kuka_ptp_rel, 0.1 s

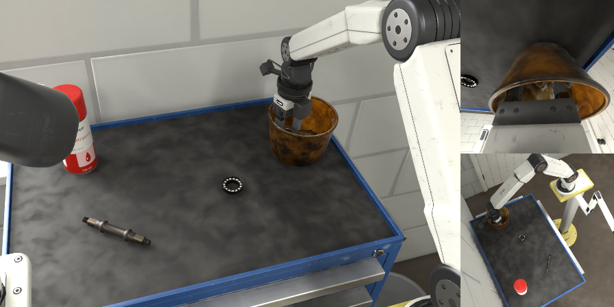R joints -2 40 88 0 52 -19, 622 19 42, 0 0 -100, 35 -93 0, 42. Camera -85 383 679, 70 -24 -67, -29 -96 3

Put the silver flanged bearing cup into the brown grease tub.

GRIP(56.0)
